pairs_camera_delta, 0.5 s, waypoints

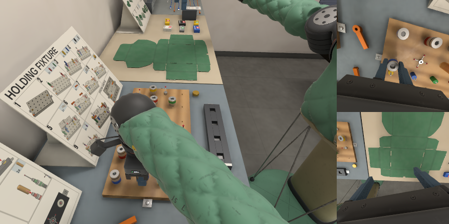R 51 -481 892, 0 74 67, -22 -65 72, 110. L -65 162 521, -1 74 67, 3 -67 74, 29. Base. Camera 516, 1 -74 -67

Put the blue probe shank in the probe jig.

R: position x=+1 y=+0 z=+0 rotation rx=+0.1 ry=+0.0 rz=+0.0 | L: position x=+125 y=-115 z=+61 rotation rx=+0.0 ry=+0.0 rz=+0.1 grip=-27 | base forward=+0 left=+0 turn_left=+0.0
